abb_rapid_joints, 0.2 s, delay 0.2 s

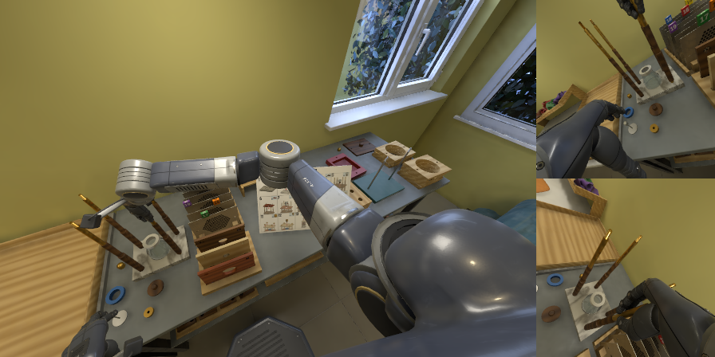R joints -6 84 -85 67 59 -64 43, 533 168 308, -2 -2 -100, 82 56 -2, 3, tips 15 36 124, 24 51 125, 6 55 125, -10 43 55, -22 42 51. L joints 69 -40 -16 133 22 -62 -48, 298 297 175, 12 3 -99, -95 -28 -13, 96, tips 15 12 123, 21 -106 124, 4 -106 125, -13 -107 122, -28 -104 102. Torso joints 681. Base. Head -26 46. Camera 106 -35 784, 63 -30 -72, -44 -90 0
T_ROB_R: MoveAbsJ [-6.4,83.8,-85.4,66.7,58.6,-64.5,43.3], vmax, fine, tool0;
T_ROB_R: g_MoveTo 2.7;
T_ROB_R: Set_thumb [15.3,35.7,123.7];
T_ROB_R: Set_index [24.1,51.5,125.0];
T_ROB_R: Set_middle [6.0,55.3,124.9];
T_ROB_R: Set_ring [-9.8,43.2,55.5];
T_ROB_R: Set_little [-22.0,41.6,50.8];
T_ROB_L: MoveAbsJ [69.4,-39.9,-16.0,133.3,21.5,-62.0,-48.1], vmax, fine, tool0;
T_ROB_L: g_MoveTo 96.0;
T_ROB_L: Set_thumb [15.0,12.0,123.1];
T_ROB_L: Set_index [21.1,-105.7,124.2];
T_ROB_L: Set_middle [4.0,-106.2,125.3];
T_ROB_L: Set_ring [-12.5,-106.9,121.6];
T_ROB_L: Set_little [-28.2,-104.4,102.2];
Set_torso [680.8];
Set_base [0.0,0.0,0.0];
Set_head [-25.8,45.7];

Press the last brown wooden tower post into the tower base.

T_ROB_R: MoveAbsJ [-6.4,82.5,-85.9,66.5,57.5,-63.6,43.6], vmax, fine, tool0;
T_ROB_R: g_MoveTo 0.0;
T_ROB_R: Set_thumb [14.4,44.4,120.8];
T_ROB_R: Set_index [23.8,50.3,124.6];
T_ROB_R: Set_middle [5.6,48.4,121.3];
T_ROB_R: Set_ring [-9.9,43.4,55.2];
T_ROB_R: Set_little [-21.7,41.6,50.9];
Set_base [0.0,0.1,0.0];
